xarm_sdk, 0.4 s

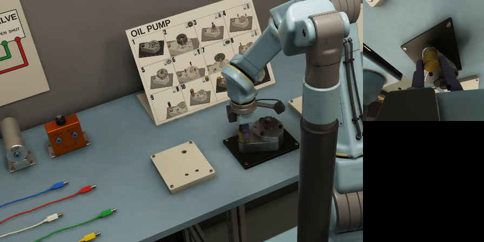R 426 49 77, 0 0 -100, 96 -29 0, 29. Camera -518 540 972, 75 -25 -61, -40 -91 -12
arm.set_servo_cartesian([426.3, 49.2, 76.5, 179.9, 0.1, 73.2])
arm.set_gripper_position(344)

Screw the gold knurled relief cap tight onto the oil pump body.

arm.set_servo_cartesian([435.0, 58.2, 76.4, 179.9, 0.1, 22.9])
arm.set_gripper_position(0)
